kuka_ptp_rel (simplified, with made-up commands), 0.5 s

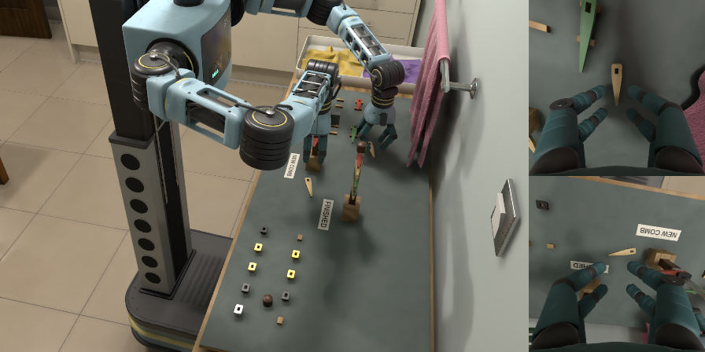R joints 88 26 -96 113 85 -84 -14, 374 -31 148, 0 0 -100, -20 98 0, 27, tips 19 -22 131, 19 21 131, -19 21 131, -19 -21 131. L joints 76 38 -94 85 -101 76 66, 514 184 54, 0 0 -100, 95 31 0, 27, tips 19 22 131, 19 -21 131, -19 -21 131, -19 21 131. Torso joints 706. Base. Camera 527 -1064 976, -20 73 -66, 96 27 2

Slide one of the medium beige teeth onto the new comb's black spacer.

R: PTP_REL {A1 -0.78, A2 -0.19, A3 -0.94, A4 -0.35, A5 -1.25, A6 0.74, A7 -19.60}
R: GRIP(27.0)
L: GRIP(26.5)
